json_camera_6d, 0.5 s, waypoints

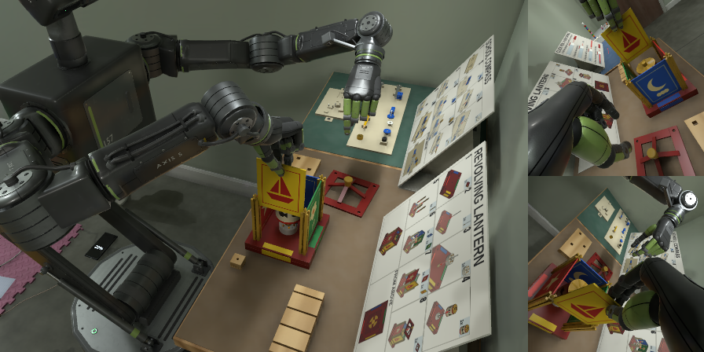R 32 -17 802, 27 75 61, 39 -66 64, 0, tips 14 40 124, 23 53 126, 6 53 125, -10 43 56, -22 42 51. L 197 -117 988, -4 87 49, 31 -45 84, 22, tips 15 -21 124, 15 -73 125, 7 -43 74, -10 -40 66, -22 -39 59. Base. Camera 1540, -2 -76 -65
{"right": {"position": [0.032, -0.017, 0.802], "rotation": [-0.877, -0.064, 0.476, 0.395, -0.661, 0.638], "gripper": 0.000, "thumb": [0.014, 0.040, 0.124], "index": [0.023, 0.053, 0.126], "middle": [0.006, 0.053, 0.125], "ring": [-0.010, 0.043, 0.056], "little": [-0.022, 0.042, 0.051]}, "left": {"position": [0.197, -0.117, 0.988], "rotation": [-0.949, -0.188, 0.252, 0.312, -0.452, 0.836], "gripper": 0.022, "thumb": [0.015, -0.021, 0.124], "index": [0.015, -0.073, 0.125], "middle": [0.007, -0.043, 0.074], "ring": [-0.010, -0.040, 0.066], "little": [-0.022, -0.039, 0.059]}, "base": [0.000, 0.000, 0.000]}

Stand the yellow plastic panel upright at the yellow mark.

{"right": {"position": [0.032, 0.018, 0.831], "rotation": [-0.877, -0.064, 0.476, 0.395, -0.661, 0.638], "gripper": 0.000, "thumb": [0.015, 0.051, 0.121], "index": [0.022, 0.048, 0.123], "middle": [0.006, 0.048, 0.123], "ring": [-0.010, 0.043, 0.056], "little": [-0.021, 0.041, 0.051]}, "left": {"position": [0.197, -0.117, 0.988], "rotation": [-0.949, -0.188, 0.253, 0.312, -0.452, 0.836], "gripper": 0.022, "thumb": [0.015, -0.021, 0.124], "index": [0.015, -0.073, 0.125], "middle": [0.007, -0.043, 0.074], "ring": [-0.010, -0.040, 0.066], "little": [-0.021, -0.039, 0.060]}, "base": [0.000, 0.000, 0.000]}
